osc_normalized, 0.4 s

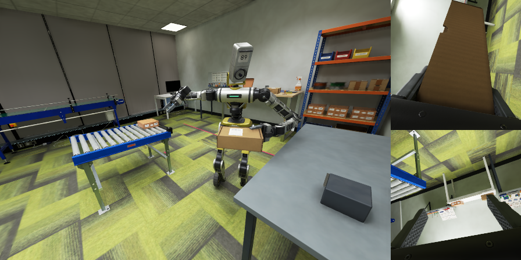R 457 -430 1060, 63 -53 -58, 64 77 0, 100. L 429 170 915, 63 -78 -1, 0 1 -100, 80. Base. Camera 1295 198 1282, -84 -40 -36, -41 91 -6

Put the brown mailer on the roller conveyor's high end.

[0.002, 0.000, -0.002, 0.000, 0.000, 0.000, -0.81, 0.000, 0.000, 0.000, 0.000, 0.000, 0.000, -0.28, 0.000, 0.000, -0.305]
